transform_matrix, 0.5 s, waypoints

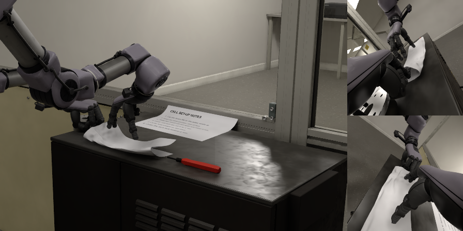R 587 -88 47, 2 9 -100, 19 98 9, 96, tips 15 -12 123, 26 104 125, 5 106 125, -11 40 66, -27 38 60. L 591 35 11, 16 -44 -88, -30 83 -47, 0, tips 21 -44 80, 21 -49 125, 5 -43 74, -11 -40 66, -27 -38 60. Base. Camera -598 -1224 515, 76 60 -25, 63 -78 1
right matrix: -0.982 0.188 0.015 0.587 0.188 0.978 0.088 -0.088 0.001 0.089 -0.996 0.047; gripper: 0.096; thumb: 0.015 -0.012 0.123; index: 0.026 0.104 0.125; middle: 0.005 0.106 0.125; ring: -0.011 0.040 0.066; little: -0.027 0.038 0.060
left matrix: -0.940 -0.301 0.160 0.591 -0.341 0.829 -0.443 0.035 0.001 -0.471 -0.882 0.011; gripper: 0.000; thumb: 0.021 -0.044 0.080; index: 0.021 -0.049 0.125; middle: 0.005 -0.043 0.074; ring: -0.011 -0.040 0.066; little: -0.027 -0.038 0.060
base: 0.000 0.000 0.000

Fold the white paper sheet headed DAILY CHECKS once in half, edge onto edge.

right matrix: -0.944 0.328 0.047 0.570 0.330 0.942 0.064 -0.089 -0.024 0.076 -0.997 0.054; index: 0.026 0.106 0.125; middle: 0.005 0.106 0.126; little: -0.027 0.037 0.060
left matrix: -0.940 -0.301 0.160 0.590 -0.341 0.829 -0.443 0.035 0.001 -0.471 -0.882 0.011; index: 0.021 -0.053 0.126
